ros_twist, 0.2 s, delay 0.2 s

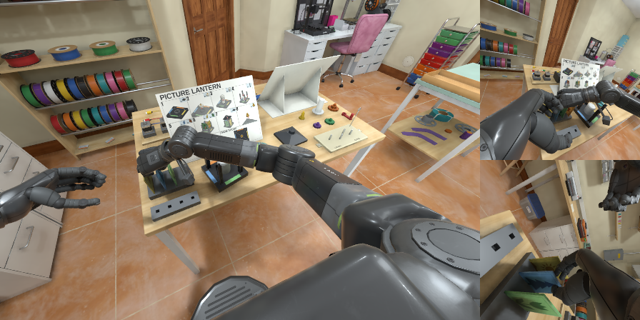R 546 98 971, 55 10 -83, -8 99 7, 15, tips 15 32 125, 23 61 125, 6 62 125, -10 40 66, -22 39 60. L 402 197 1110, -7 -82 -57, -100 9 0, 50, tips 15 -14 124, 21 -79 126, 4 -79 125, -12 -80 122, -28 -82 109. Base. Head -23 48. Camera 65 -28 1466, 61 -26 -75, -38 -92 0

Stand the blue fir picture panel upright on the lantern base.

right_twist: {linear: {x: 0.005, y: 0.002, z: -0.010}, angular: {x: 0.00, y: 0.00, z: 0.00}}
right_gripper: {position: 0.004}
right_thumb: {thumb_x: 0.000, thumb_y: 0.010, thumb_z: 0.000}
right_index: {index_x: 0.000, index_y: -0.005, index_z: 0.000}
right_middle: {middle_x: 0.000, middle_y: -0.010, middle_z: 0.000}
right_ring: {ring_x: 0.000, ring_y: 0.000, ring_z: 0.000}
right_little: {little_x: 0.000, little_y: 0.000, little_z: 0.000}
left_twist: {linear: {x: 0.000, y: 0.000, z: 0.000}, angular: {x: 0.00, y: 0.00, z: 0.00}}
left_gripper: {position: 0.050}
left_thumb: {thumb_x: 0.000, thumb_y: 0.000, thumb_z: 0.000}
left_index: {index_x: 0.000, index_y: 0.000, index_z: 0.000}
left_middle: {middle_x: 0.000, middle_y: 0.000, middle_z: 0.000}
left_ring: {ring_x: 0.000, ring_y: 0.000, ring_z: 0.000}
left_little: {little_x: 0.000, little_y: 0.000, little_z: 0.000}
cmd_vel: {linear: {x: 0.000, y: 0.000}, angular: {z: 0.00}}
head: {pan: 0.00, tilt: 0.00}
